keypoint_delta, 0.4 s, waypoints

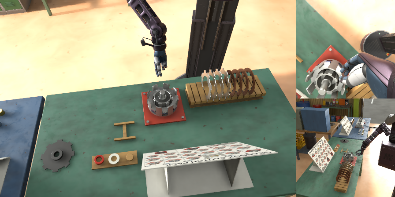R 8 776 696, 10 45 -88, -7 89 45, 7, tips 13 29 104, 20 49 105, 6 50 106, -8 34 55, -18 33 48. Base. Camera 912, -5 81 58, 100 6 0

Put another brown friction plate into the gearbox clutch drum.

R629443482440539518459540531t500498500i500502500m500502500r500500500l501500502 B500500500
